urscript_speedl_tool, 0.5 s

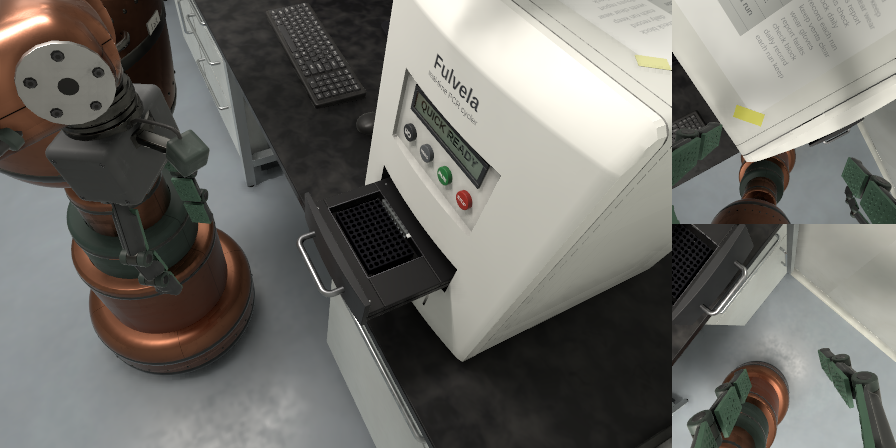R -153 428 273, 13 99 -4, -18 -2 -98, 87. L 129 179 496, 0 100 0, -34 0 -94, 138. Camera 1497, 4 81 58, 100 -5 0

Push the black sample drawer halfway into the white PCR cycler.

speedl(in_tool([0.092, -0.031, 0.170, 0.00, 0.39, -0.44]), a=5) # right
rq_move(219) # right
speedl(in_tool([-0.001, 0.000, -0.001, 0.00, 0.00, 0.00]), a=5) # left
rq_move(0) # left
